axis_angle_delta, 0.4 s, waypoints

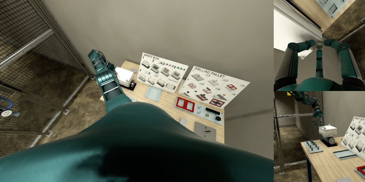R 599 242 181, 18 10 -98, 19 97 14, 29, tips 0 -23 152, 20 11 153, -19 11 152. Base. Camera 93 1 853, 45 1 -89, 1 -100 0

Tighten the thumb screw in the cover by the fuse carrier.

position: 0.1 0.1 -0.1; rotation: -0.18 0.11 0.98 55.7; gripper: 2.9; index: 0.0 0.0 0.0; middle: 0.0 0.0 0.0
base: 0.0 0.0 0.0
